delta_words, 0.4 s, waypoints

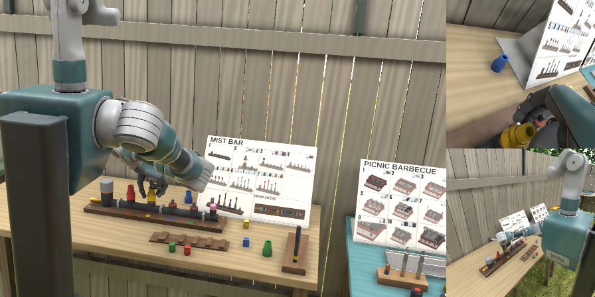R -225 656 1484, 2 100 0, 93 -2 38, 36, tips 15 21 124, 24 72 125, 6 72 126, -10 41 63, -22 40 58. Base. Camera 745, 2 30 95, 100 -5 0

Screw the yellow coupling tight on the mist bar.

R right 1 down 1 near 3 ccw 27 tipleft 1 close 1t500500500i500499500m500500500r500499503l501499502
